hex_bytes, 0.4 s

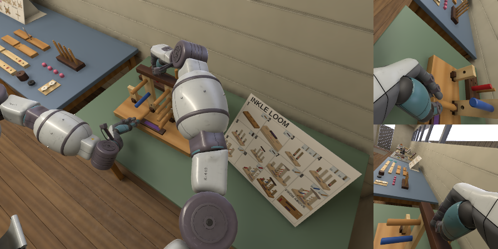R -133 556 661, -30 93 20, -41 -31 86, 0, tips 15 62 148, 26 66 156, 9 56 79. L -262 779 583, 64 28 71, 73 -51 -46, 6, tips 21 -45 153, 33 -69 154, 9 -74 154. Base. Camera 1637, -2 81 59, 100 3 0

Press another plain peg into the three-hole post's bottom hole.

800800800800800800FFF80080080080080080080080080080F80383D800800800FFF7F483F8198047EA8007FB7E1805800800800
